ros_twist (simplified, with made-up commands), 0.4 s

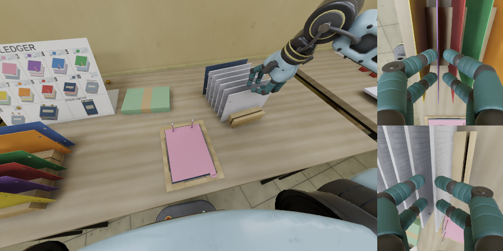R 445 -319 169, 32 5 -95, -93 -15 -32, 12, tips 19 -27 131, 19 1 126, -19 1 127, -19 -27 131. L 268 479 181, 0 0 -100, 100 4 0, 6, tips 19 11 131, 19 -11 131, -19 -11 131, -19 11 131. Base. Camera 124 -13 447, 59 -11 -80, -18 -98 0

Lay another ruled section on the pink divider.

right_twist: {linear: {x: 0.001, y: 0.000, z: -0.058}, angular: {x: 0.00, y: 0.00, z: 0.00}}
right_gripper: {position: 0.012}
right_thumb: {thumb_x: 0.000, thumb_y: 0.000, thumb_z: 0.000}
right_index: {index_x: 0.000, index_y: 0.000, index_z: 0.000}
right_middle: {middle_x: 0.000, middle_y: 0.000, middle_z: 0.000}
right_ring: {ring_x: 0.000, ring_y: 0.000, ring_z: 0.000}
left_twist: {linear: {x: 0.000, y: 0.000, z: 0.000}, angular: {x: 0.00, y: 0.00, z: 0.00}}
left_gripper: {position: 0.007}
left_thumb: {thumb_x: 0.000, thumb_y: 0.000, thumb_z: 0.000}
left_index: {index_x: 0.000, index_y: 0.000, index_z: 0.000}
left_middle: {middle_x: 0.000, middle_y: 0.000, middle_z: 0.000}
left_ring: {ring_x: 0.000, ring_y: 0.000, ring_z: 0.000}
cmd_vel: {linear: {x: 0.000, y: 0.000}, angular: {z: 0.000}}
